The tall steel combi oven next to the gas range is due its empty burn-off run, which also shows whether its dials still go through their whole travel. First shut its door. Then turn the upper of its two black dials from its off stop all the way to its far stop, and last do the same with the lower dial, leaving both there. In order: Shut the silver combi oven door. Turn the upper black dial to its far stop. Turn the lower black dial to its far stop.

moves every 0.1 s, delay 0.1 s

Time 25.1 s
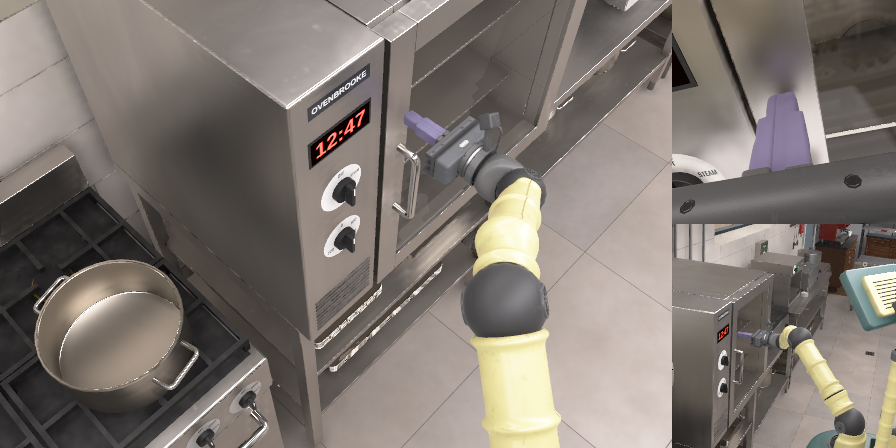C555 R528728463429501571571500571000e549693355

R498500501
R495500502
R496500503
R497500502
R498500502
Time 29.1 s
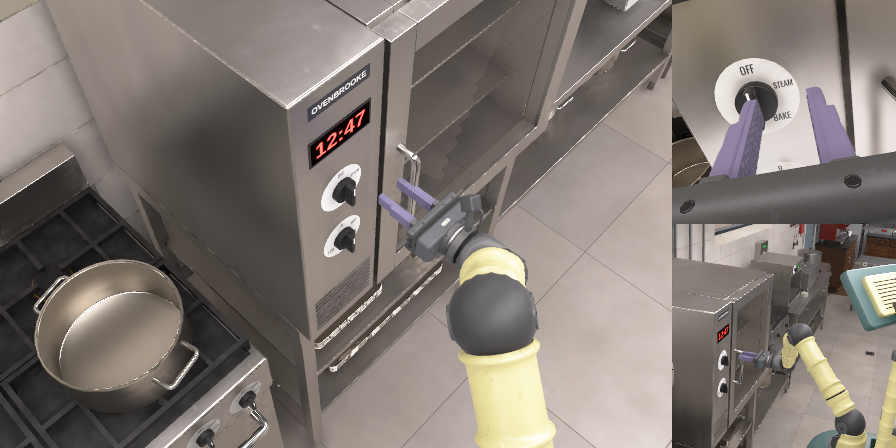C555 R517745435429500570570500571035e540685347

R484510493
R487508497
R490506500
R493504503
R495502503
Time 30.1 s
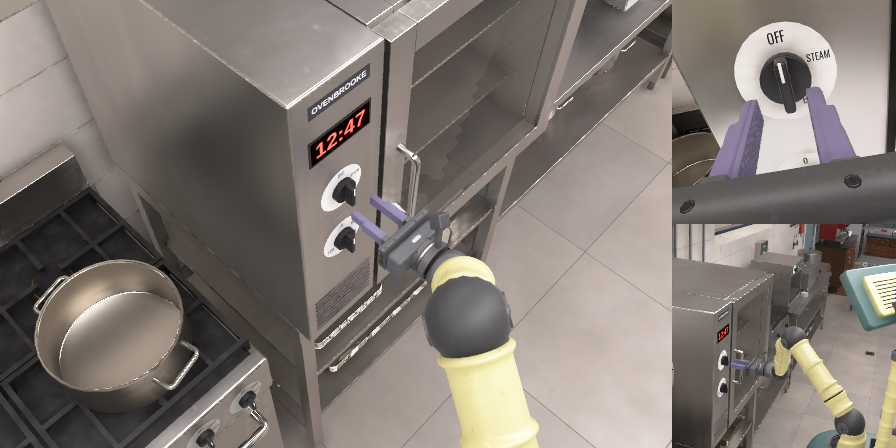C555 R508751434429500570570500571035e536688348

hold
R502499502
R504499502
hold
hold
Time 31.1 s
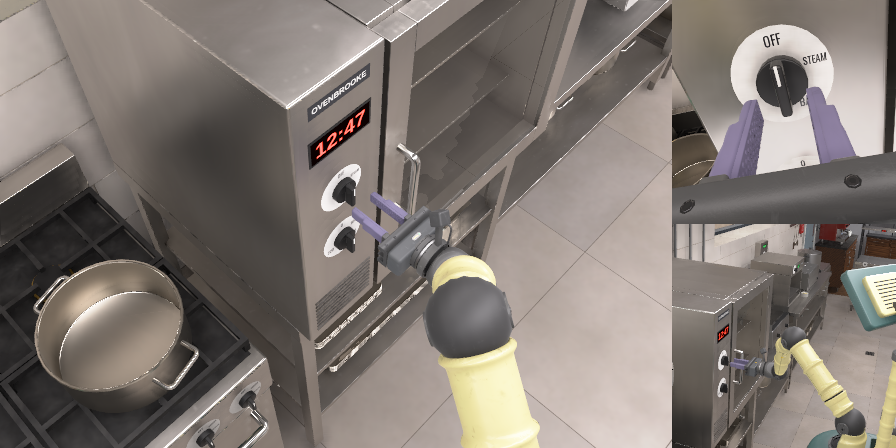C555 R508750435429500570570500571035e536688348

R491500508
R492500506
R496499504
R496500504
R494500503
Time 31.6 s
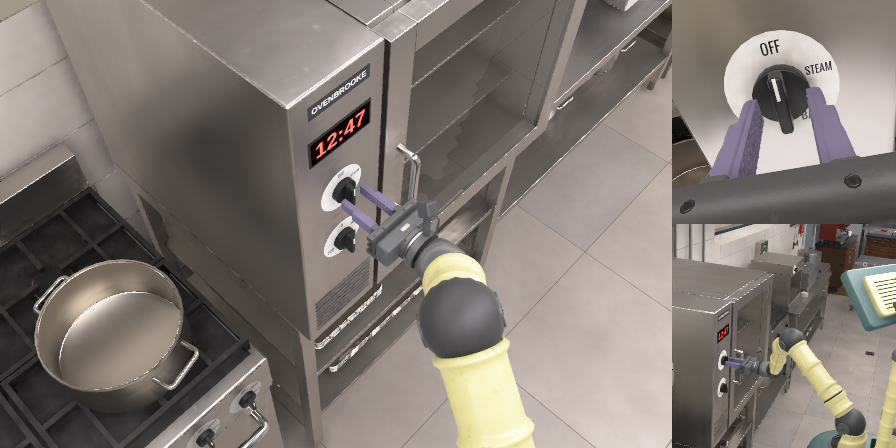C555 R504750439429500571571500571035e534690349

R495500502
R498499500
hold
hold
hold
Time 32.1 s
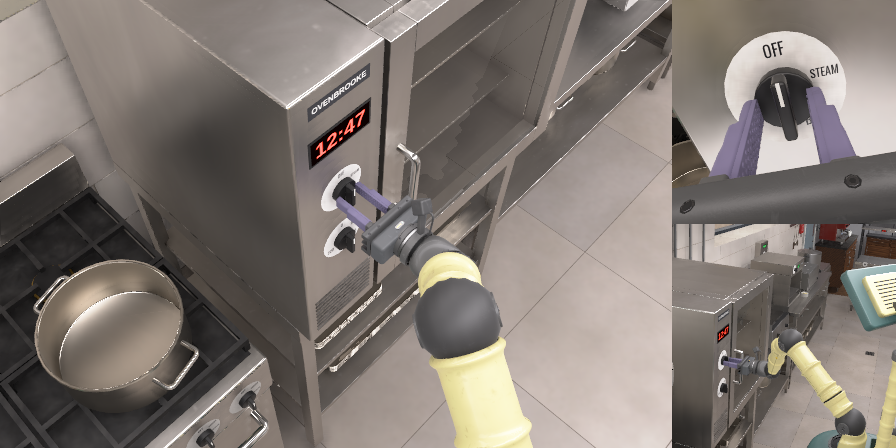C555 R502750440429500570570500571035e533691349

hold
hold
hold
R501500499
hold
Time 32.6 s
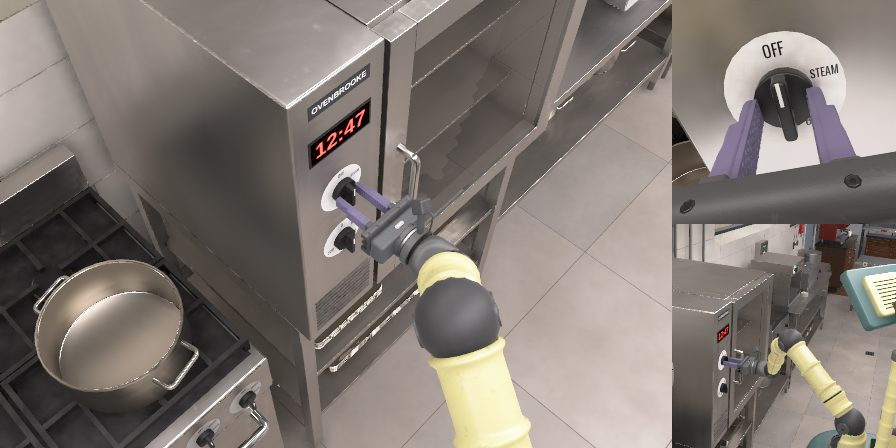C555 R502750441429500570570500571035e533691349

R502499499
hold
R501500501500500500492
R501500501
R502499501
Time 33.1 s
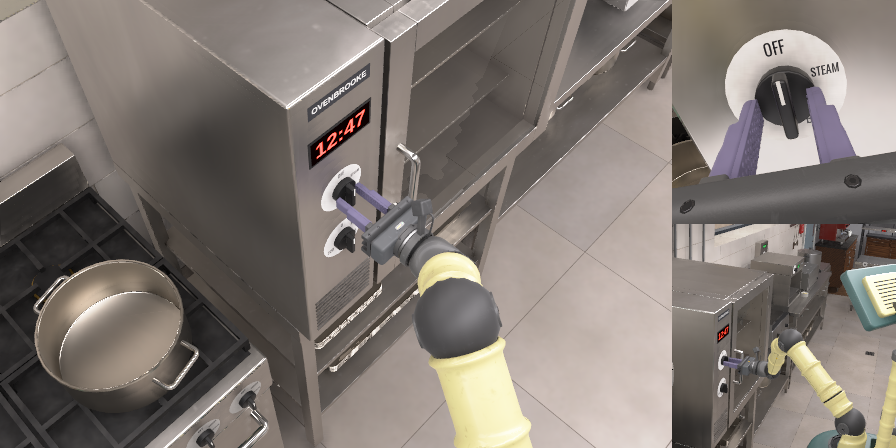C555 R502750440429500570570500571027e533691349

R502499501500500500492
hold
R499500499500500500492
R499500499
R500500500500500500496
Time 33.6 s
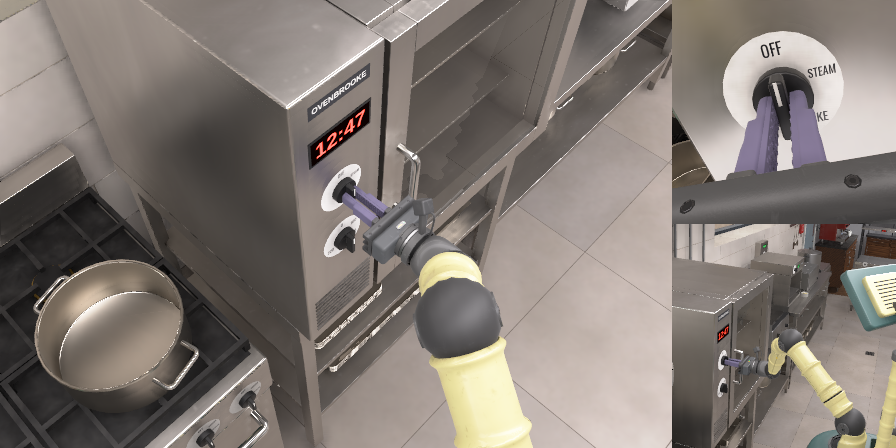C555 R502750440429500570570500571011e533691349

hold
hold
hold
R500500500500500500496
hold
hold
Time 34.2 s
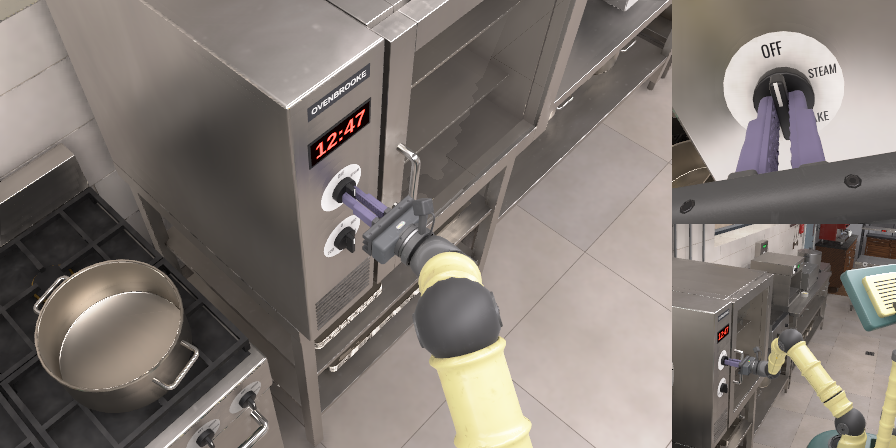C555 R502750440429500570570500571010e533691349

R501500501497500503500
R502500501494500506500
R501500500491500508500
R501500500489500510500
R501500500487500513500
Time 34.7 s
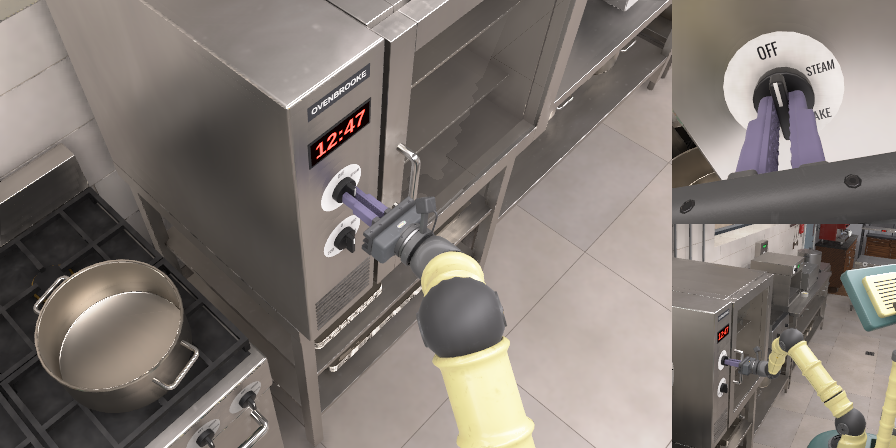C555 R502750440429500570570511571010e535690349

R501500500484500515500
R501500500484500516500
R501500500484500515500
R501500500484500516500
R502500501483500516500
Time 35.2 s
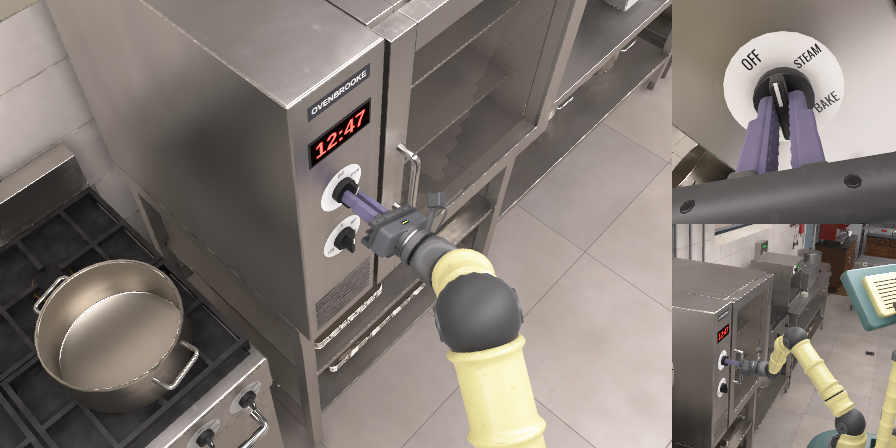C555 R502750440429500570561549562010e539689350

R501500501484500516500
R501500501484500515500
R501500501484500515500
R501500501484500516500
R501500501484500516500
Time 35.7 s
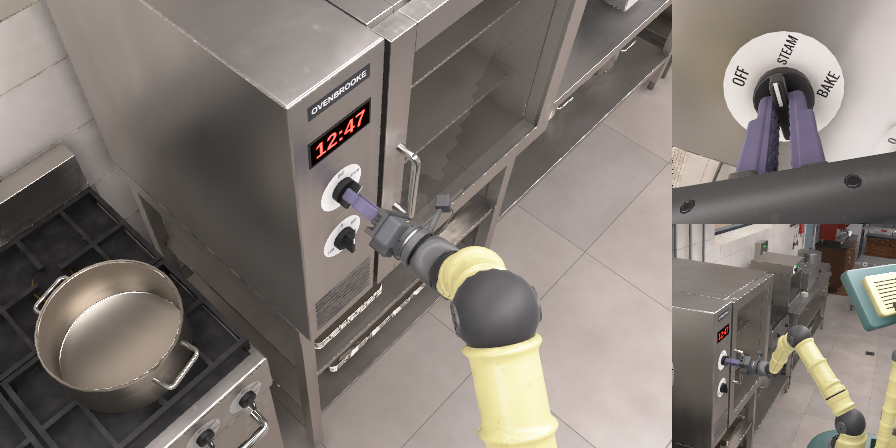C555 R502750440429500570541581541010e544688351

R501500501484500516500
R501500501484500516500
R501501501484500515500
R500501500484500515500
R501501500484500516500
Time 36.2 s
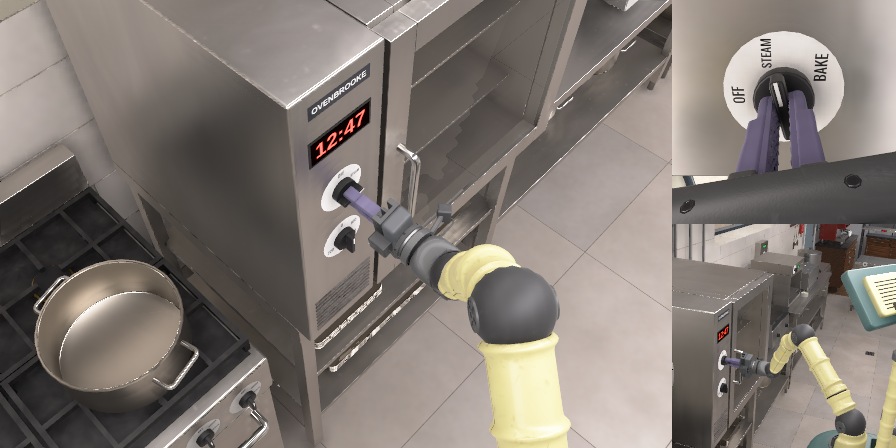C555 R502750440429500570513598513010e549688351

R501501500484500516500
R501501500484500516500
R501501501484500516500
R501501501484500515500
R501501501485500514500
